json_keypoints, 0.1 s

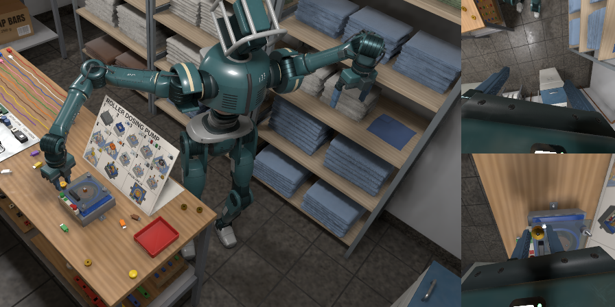R 118 -694 976, 0 0 -100, -56 83 0, 32. L 397 232 1390, 0 0 -100, 0 100 0, 110. Base. Camera 1167 -655 2206, -59 36 -72, 40 91 12
{"right": {"points": [117.9, -694.2, 1095.7, 132.5, -716.1, 975.7, 103.1, -672.8, 975.7]}, "left": {"points": [397.5, 232.3, 1510.1, 397.2, 297.2, 1390.1, 397.4, 167.2, 1390.2]}, "base": [0.0, 0.0, 0.000]}

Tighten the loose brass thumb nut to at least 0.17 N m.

{"right": {"points": [117.7, -694.2, 1095.7, 141.4, -705.6, 975.7, 94.2, -683.3, 975.7]}, "left": {"points": [397.5, 232.4, 1510.0, 397.2, 297.3, 1389.9, 397.4, 167.3, 1390.0]}, "base": [-0.1, -0.1, 0.000]}
